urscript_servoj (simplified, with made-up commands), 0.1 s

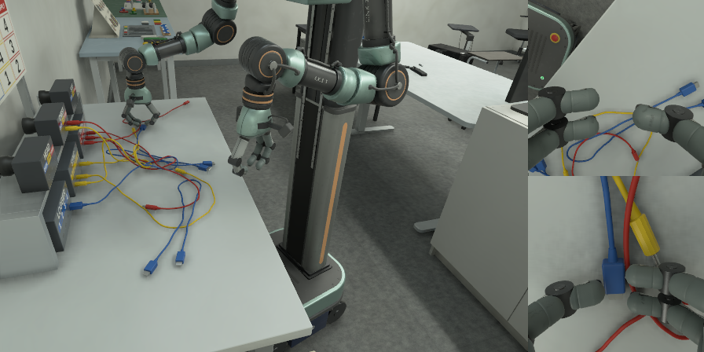R joints -3 22 81 20 -80 32, 379 -400 13, -3 -5 -100, 82 -57 0, 15, tips 0 -17 130, 12 15 131, -12 16 131. L joints -14 13 124 13 -105 -149, 352 272 171, 8 -1 -100, 92 39 7, 24, tips 0 21 129, 12 -20 131, -12 -20 130. Torso joints 887. Base. Camera 715 838 580, -49 -69 -53, -83 56 5
right: servoj([-0.0541, 0.3881, 1.4107, 0.3471, -1.3995, 0.5539])
right: rq_move(225)
right: set_thumb([0.000, -0.017, 0.130])
right: set_index([0.012, 0.015, 0.131])
right: set_middle([-0.012, 0.016, 0.131])
left: servoj([-0.2361, 0.2275, 2.1682, 0.2346, -1.8312, -2.6019])
left: rq_move(207)
left: set_thumb([0.000, 0.021, 0.129])
left: set_index([0.012, -0.020, 0.131])
left: set_middle([-0.012, -0.020, 0.130])
set_torso([0.887])
set_base([0.000, 0.000, 0.0000])

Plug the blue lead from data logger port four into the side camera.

right: servoj([-0.0529, 0.3811, 1.3904, 0.3419, -1.3805, 0.5480])
right: rq_move(224)
right: set_thumb([0.000, -0.017, 0.129])
right: set_middle([-0.012, 0.016, 0.130])
